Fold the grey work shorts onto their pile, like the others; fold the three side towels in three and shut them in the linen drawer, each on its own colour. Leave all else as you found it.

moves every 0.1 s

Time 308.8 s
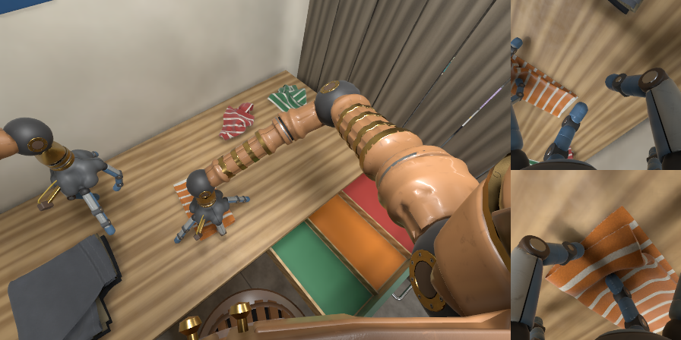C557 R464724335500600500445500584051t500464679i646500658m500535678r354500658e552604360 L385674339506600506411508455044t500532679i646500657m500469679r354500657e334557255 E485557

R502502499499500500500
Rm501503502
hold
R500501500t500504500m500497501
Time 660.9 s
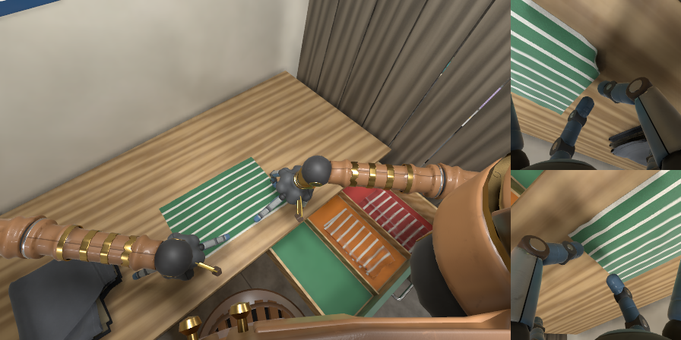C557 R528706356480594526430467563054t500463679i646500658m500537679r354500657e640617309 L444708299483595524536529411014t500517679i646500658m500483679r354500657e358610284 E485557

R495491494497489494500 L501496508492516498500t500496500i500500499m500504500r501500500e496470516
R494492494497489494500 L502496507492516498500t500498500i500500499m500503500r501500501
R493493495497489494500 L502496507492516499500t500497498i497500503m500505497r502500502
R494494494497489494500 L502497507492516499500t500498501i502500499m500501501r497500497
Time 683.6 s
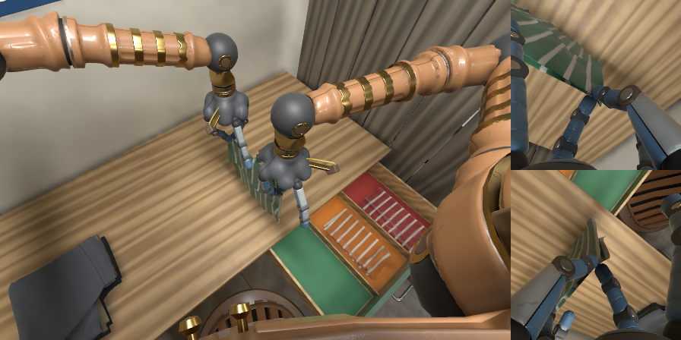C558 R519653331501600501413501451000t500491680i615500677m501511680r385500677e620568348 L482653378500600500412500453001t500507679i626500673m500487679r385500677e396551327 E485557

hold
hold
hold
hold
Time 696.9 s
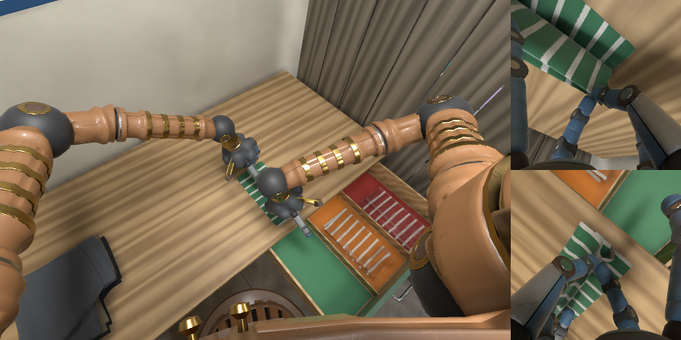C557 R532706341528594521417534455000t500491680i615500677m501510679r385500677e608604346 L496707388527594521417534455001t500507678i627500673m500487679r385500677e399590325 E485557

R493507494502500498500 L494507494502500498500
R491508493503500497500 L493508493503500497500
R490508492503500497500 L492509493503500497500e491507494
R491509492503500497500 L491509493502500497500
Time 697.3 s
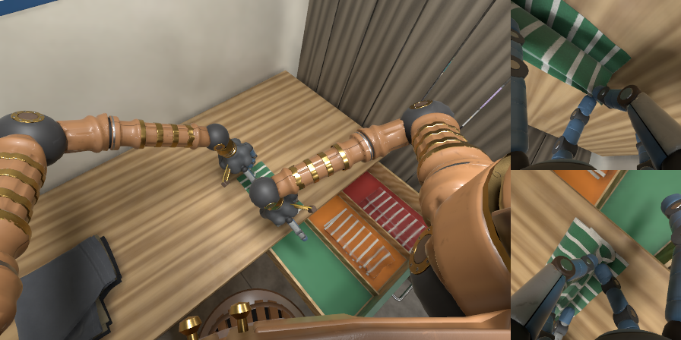C557 R529710339531592524419539457000t500491680i615500677m501510679r385500677e601609348 L493710386531592524419539457001t500507678i627500673m500487679r385500677e395593322 E485557

R492509493503500497500e479510504 L492509492502500497500
R492509493502500497500 L492510492502500497500
R492510493502500497500 L491510493502500497500
R492510493502500497500 L492510493503500497500
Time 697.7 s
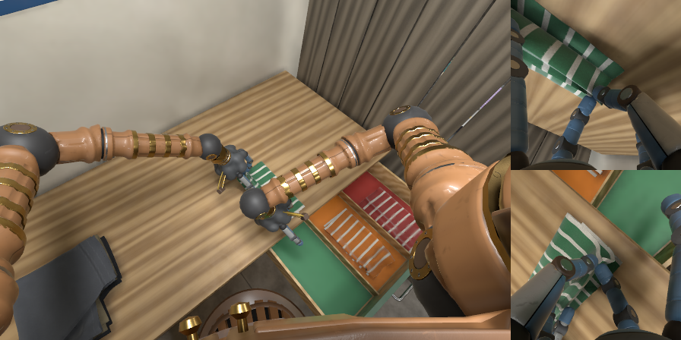C557 R526714336535590527420544458000t500491680i615500677m501510679r385500677e593614349 L490715383535590527420544458001t500507678i627500673m500487679r385500677e389597318 E485557

R492511493502500497500 L492510493503500497500
R493510494503500497500 L492509493502500497500
R494508495503500497500 L494507494502500497500
R495505496 L496505496502500498500
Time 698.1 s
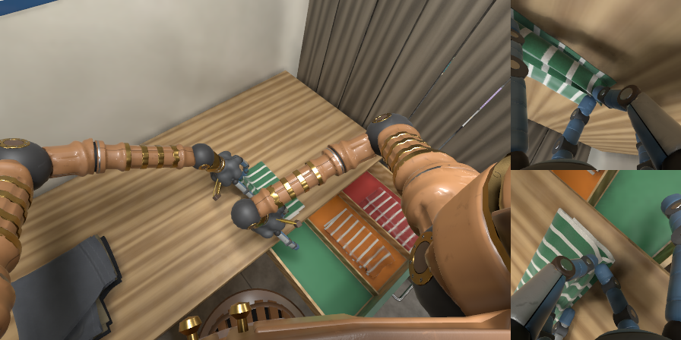C557 R523719334539587530423549460000t500491680i615500677m501510679r385500677e585620348 L487719381539587530422549460001t500507678i627500673m500487680r385500677e385603313 E485557

L498503497
hold
hold
hold
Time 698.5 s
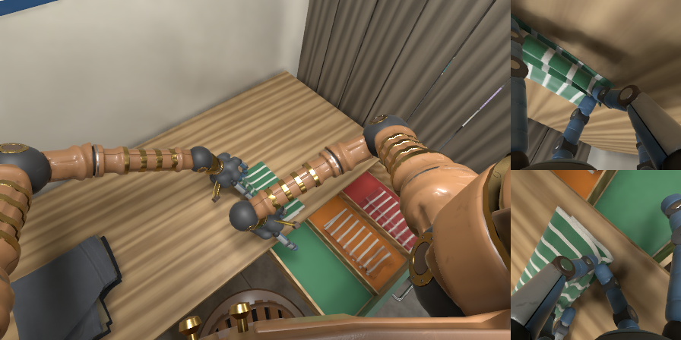C557 R522719334540587530423549460000t500491680i615500677m501510679r385500677e584620348 L486720381540587531423549460001t500507678i627500673m500487680r385500677e384604312 E485557

hold
hold
hold
hold
R500500499
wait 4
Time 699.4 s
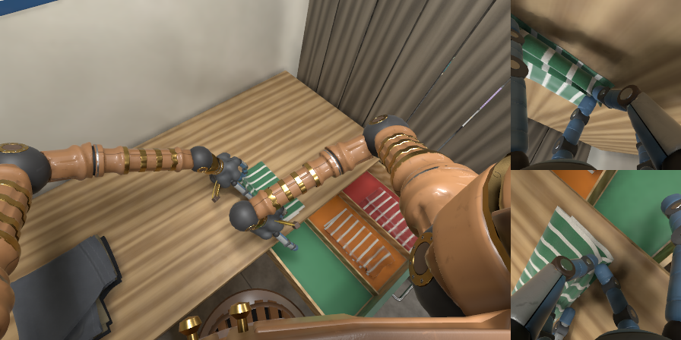C557 R522720334540587530423549460000t500491680i615500677m501510679r385500677e584620348 L486720381539587531423549460001t500507678i627500673m500487680r385500677e384604312 E485557

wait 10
Li503500498
R499499498t500509494i504500498m499489493r496500498 L499499498t500495497i505500497m500511493r496500498
R498500497t500498497i514500493m499500497r485500492 L498499497t500505499i510500493m500501496r484500492
R497499496t500485500i523500487m499511499r478500487 L496498495t500515501i515500488m500491499r478500487
R497497496t500484500i521500487m499515500r482500489 L495498495t500517501m500488500r477500484
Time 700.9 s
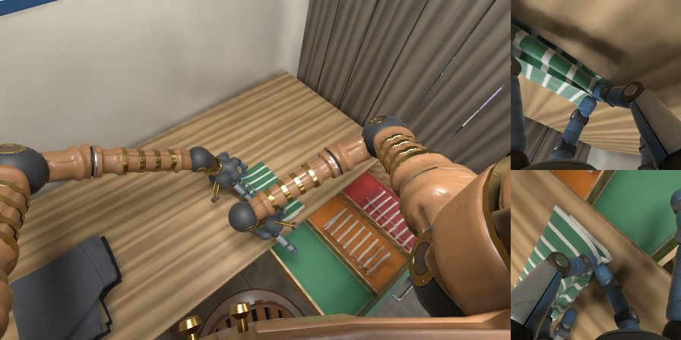C557 R521720333540587530423549460006t500486679i629500670m500512677r371500670e583621348 L485720380539587531423549460007t500513678i636500666m500486677r371500670e383604311 E485557

Rt500488500i516500488m500514502r485500489 L497498496i509500492
Rt500496499i509500492m500507501r489500491 Lr490500492
Lt500501500
Rr496500497 Li507500494
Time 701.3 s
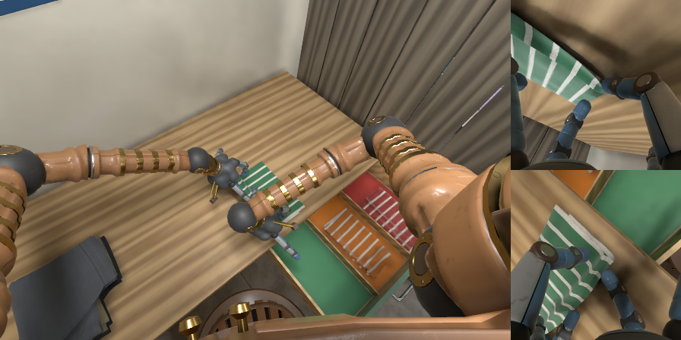C557 R521719333540587530423549460030t500475679i645500658m500525679r355500658e583621348 L485720379539587531423549460030t500525679i639500663m500475679r354500658e382604311 E485557

Rt500501500
Li505500496
R498496497t500494500m500507500 L498496498t500506500i503500497m500494500
R494489494t500488500m500512500 L495490495t500507500m500493500
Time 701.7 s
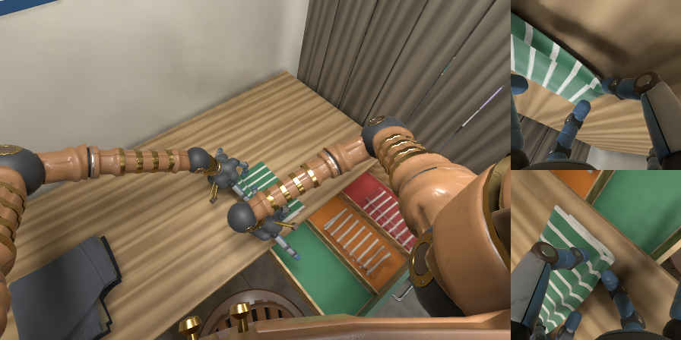C557 R521718332540587530423549460032t500474679i645500658m500526678r354500657e583621348 L484719379539587531423549460033t500526679i645500659m500474678r354500657e381603311 E485557

R491483492500501500500t500484500m500516500 L491483493e490485499
R490479492500504502500t500486500m500515500e496495504 L486477492499500501500
R493480495500508505500e501487508 L482477493498501503500
R498484501500512508500e513486505 L478482494498502504500
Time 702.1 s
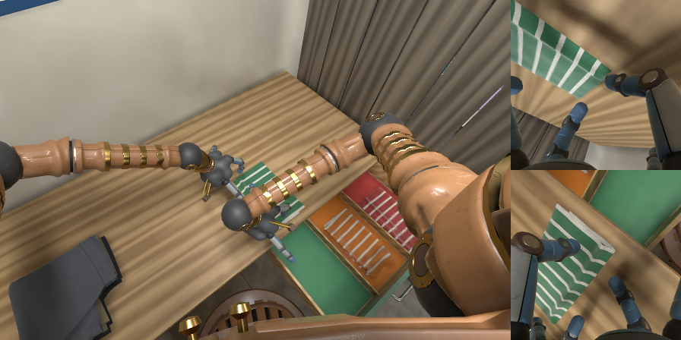C557 R517710330538588528418546465067t500456679i645500657m500543678r354500657e582619350 L479710377538588530422547460044t500532679i646500657m500468679r354500657e376595310 E485557

R502487504500514510500e526492497 L476486498497502505500
R504489505499515510500 L475488501496501505500
R505490505499515510500 L475487503497502505500
R505492506499514510500 L475487503497502505500
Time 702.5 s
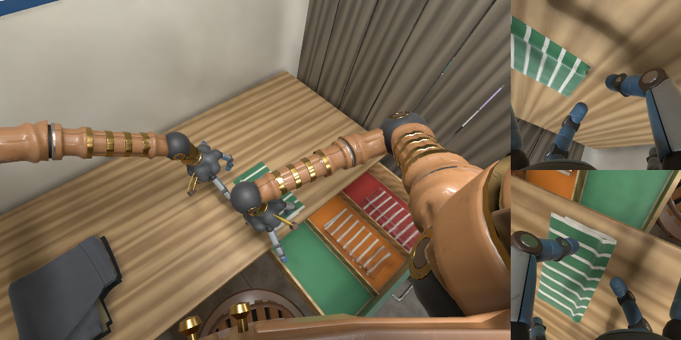C557 R518705332529594519407532485070t500455679i645500657m500545678r354500657e595617346 L467705377532591525417540460044t500532679i646500657m500468679r354500657e372583311 E485557

R505494507500514510500 L476488502497502505500
R505495507500515510500 L478489501497502505500
R504497507500515509500 L479489498497501505500e499482502
R504499508499515507500 L479487495497501504500e497481500
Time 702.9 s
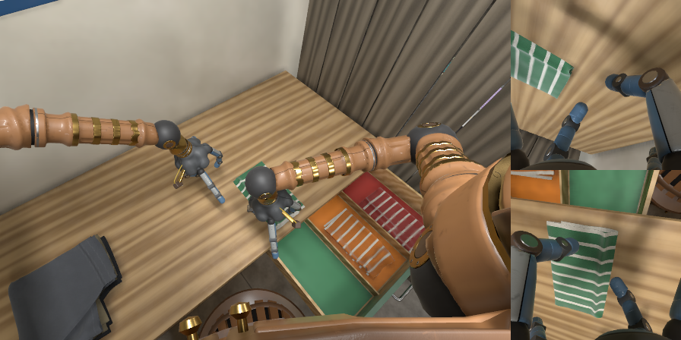C557 R520703335519597513402518508070t500455679i645500657m500545678r354500657e608618339 L456700377526595520414532460044t500532679i646500657m500468679r354500657e370573311 E485557

R504499508499516506500 L480487494497501504500
R504499508500517505500 L481488493498501504500
R504500508500517504500 L481489492498502503500
R504499510499517504500 L480489492497501503500
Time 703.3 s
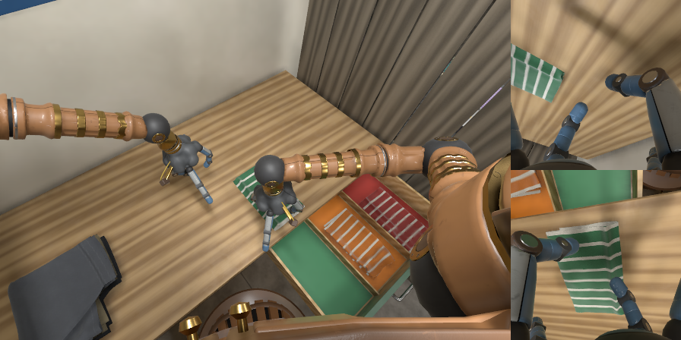C557 R521703339514599508406510533070t500455679i645500657m500545678r354500657e615622331 L447694374521596517411526461044t500532679i646500657m500468679r354500657e367566309 E485557

R504499511499517505500 L480488492498501503500e495487496
R506500512499517505500 L481489491498501503500e495487495
R506501512499516504500 L481490492498501503500e495489495
R505502512500516504500 L483490492497501503500
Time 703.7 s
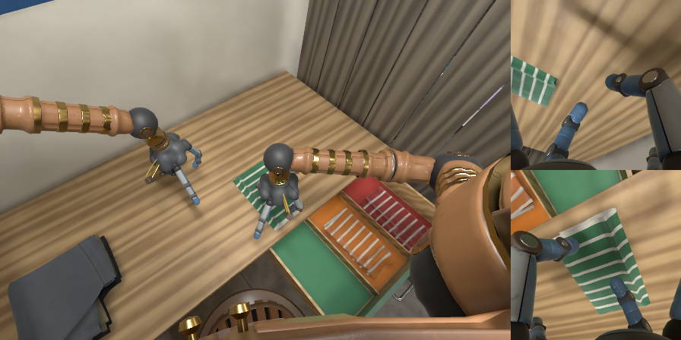C557 R524703345508600502418505556070t500455679i645500657m500545678r354500657e620626324 L438689371517598513410521462044t500532679i646500657m500468679r354500657e363559306 E485557

R505502514500517504500e505506486 L483489491498501503500
R505503514499517504500 L484490488498501503500
R504502513500515504500 L486491489498501503500
R503502509500511503500 L489493492498501502500
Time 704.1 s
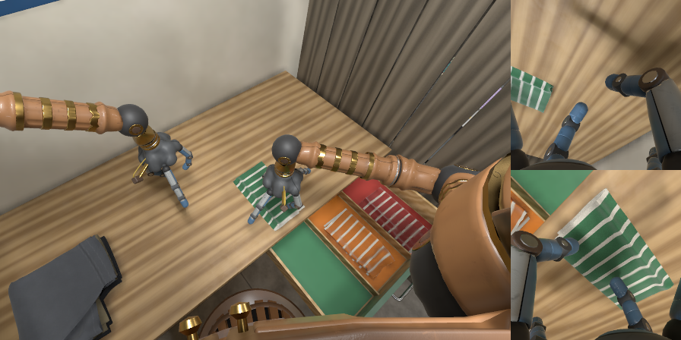C557 R525705351502600500434501576070t500455679i645500657m500545678r354500657e623631317 L431686367512599510409515463044t500532679i646500657m500468679r354500657e361555303 E485557

R502501506500507502500 L493496495
L497498497499500501500
hold
hold
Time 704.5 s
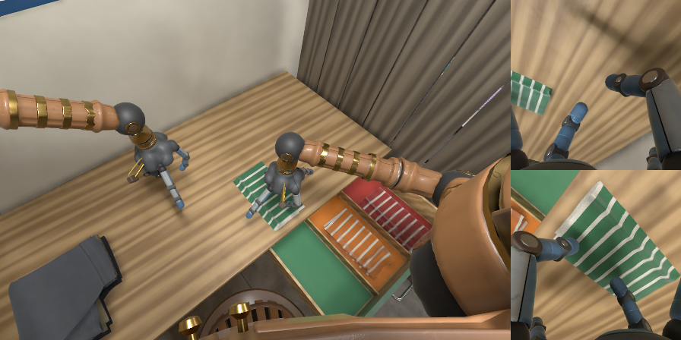C557 R526706353500600500439500580070t500455679i645500657m500545678r354500657e623632315 L429685366511599509408514463044t500532679i646500657m500468679r354500657e360553302 E485557

hold
R497502501
R494506504
R492511507
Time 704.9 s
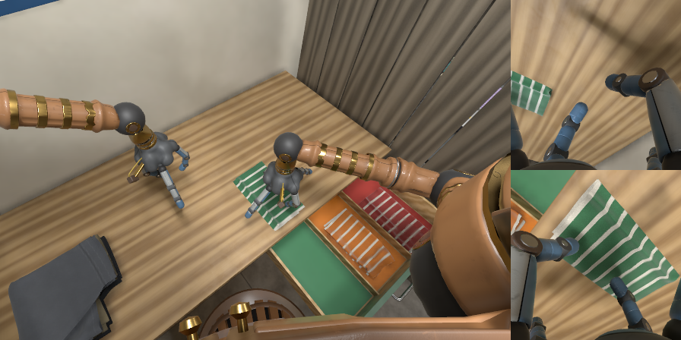C557 R524707354500600500439500579070t500455679i645500657m500545678r354500657e621633316 L429685366511599509408513463044t500532679i646500657m500468679r354500657e360553302 E485557

R492515509 L500500499
R491517509
R491518507
R493520504
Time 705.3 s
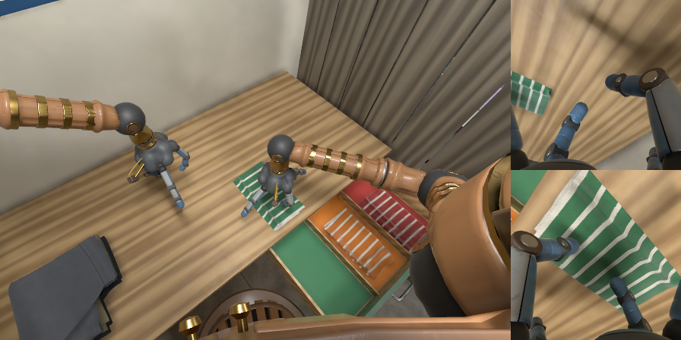C557 R521715358501600499439501579070t500455679i645500657m500545678r354500657e616636318 L429685366511599509408513463044t500532679i646500657m500468679r354500657e360554302 E485557

R495520502
R497516501
R499512500
hold
